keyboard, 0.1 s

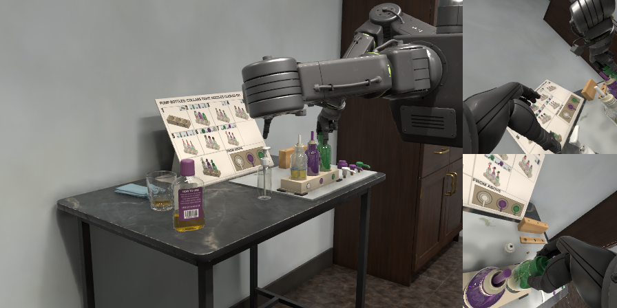R 283 260 1458, 0 100 1, -5 -1 100, 23, tips 14 20 105, 20 57 106, 5 56 105, -8 35 50, -18 34 45. L 84 176 1283, -7 77 64, 9 64 -76, 80, tips 13 7 104, 18 -86 105, 3 -85 106, -11 -86 103, -24 -86 87. Base. Camera 397, 0 20 98, 100 1 0

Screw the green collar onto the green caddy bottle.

R> r4 x1 thumb 1 -1 0 index 1 1 0 little 1 -1 0 L> x1
